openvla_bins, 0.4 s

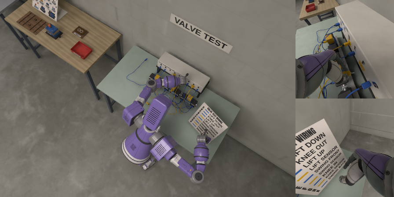R 497 324 2011, -14 -24 96, 81 53 25, 14, tips 15 26 124, 15 68 125, 6 43 74, -10 40 66. L 333 -141 2277, 46 35 82, 77 30 -56, 0, tips 13 -37 124, 19 -59 125, 7 -45 63, -10 -43 55. Base. Camera 2198, 2 -41 -91

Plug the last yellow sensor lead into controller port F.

128 128 128 128 128 128 37 128 128 128 128 128 128 128 128 128 128 128 128 134 117 133 128 128 128 0 129 139 133 126 118 133 128 128 128 128 128 128 128 128 128
